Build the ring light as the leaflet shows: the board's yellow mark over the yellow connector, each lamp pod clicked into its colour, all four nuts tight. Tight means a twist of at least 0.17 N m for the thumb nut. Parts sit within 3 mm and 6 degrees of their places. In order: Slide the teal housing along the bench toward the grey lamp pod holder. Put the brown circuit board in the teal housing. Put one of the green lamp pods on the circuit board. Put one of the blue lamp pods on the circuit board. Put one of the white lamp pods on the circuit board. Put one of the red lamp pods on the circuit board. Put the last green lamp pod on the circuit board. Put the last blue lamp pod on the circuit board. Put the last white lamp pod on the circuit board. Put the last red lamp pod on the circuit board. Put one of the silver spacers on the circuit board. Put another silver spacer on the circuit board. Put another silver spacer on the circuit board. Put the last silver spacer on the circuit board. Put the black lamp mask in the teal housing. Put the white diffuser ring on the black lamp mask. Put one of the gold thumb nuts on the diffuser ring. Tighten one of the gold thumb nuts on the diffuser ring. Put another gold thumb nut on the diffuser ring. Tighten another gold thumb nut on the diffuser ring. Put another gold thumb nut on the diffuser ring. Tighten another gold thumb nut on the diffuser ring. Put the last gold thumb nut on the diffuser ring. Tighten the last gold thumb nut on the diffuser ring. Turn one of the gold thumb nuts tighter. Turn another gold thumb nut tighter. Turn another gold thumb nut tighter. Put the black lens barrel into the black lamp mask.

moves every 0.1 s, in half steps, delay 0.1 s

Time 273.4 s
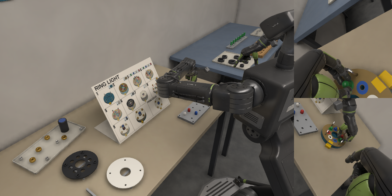C534 R641645542499600499402499522072t515488623i515605624m507544575r490540566l479539560e738616531 L572684557501600501461501408009t515466624i524443625m506442625r490457556l478458551e522632468

L499486497
L499484497t500493498
L501488498t500492498
L501492498
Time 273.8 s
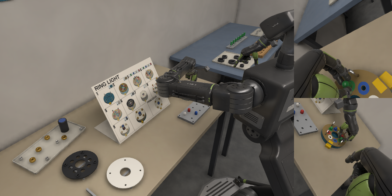C534 R641645542499600499402499522072t515488623i515605624m507544575r490540566l479539560e738616531 L572682557501600501461501408009t515466624i524443625m506442625r490457556l478458551e522631468

Lm500506498
hold
hold
hold
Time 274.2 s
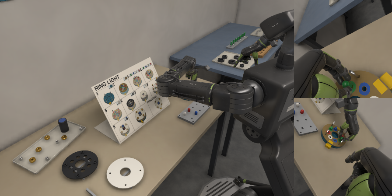C534 R641645542499600499402499522072t515488623i515605624m507544575r490540566l479539560e738616531 L572681557501600501461501408008t515466624i524443625m506442625r490457556l478458551e522630469

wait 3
Lm500506497
Lt499491497
hold
hold
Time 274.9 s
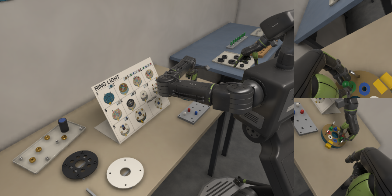C534 R641645542499600499402499522072t515488623i515605624m507544575r490540566l479539560e738616531 L572681557501600501461501408008t515466624i524443625m506442625r490457556l478458551e522630469

Li499503499
Lt500491497m500507497
Lt500490497
hold
hold
